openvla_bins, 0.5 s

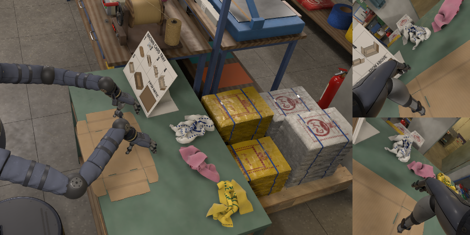R -167 149 1666, -16 70 70, 92 -14 36, 96, tips 15 -12 123, 21 106 124, 4 106 125, -13 107 122, -28 104 102. L -251 -19 1817, -16 70 70, -92 14 -36, 96, tips 15 12 123, 21 -106 124, 4 -106 125, -13 -107 122, -28 -104 102. Base. Camera 2270, 11 -69 -72

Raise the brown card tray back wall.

134 138 147 128 128 127 255 128 128 128 128 128 128 128 128 128 128 128 128 128 128 128 135 141 144 128 128 128 255 128 128 128 128 128 128 128 128 128 128 128 128 128 128 128 128 128 128
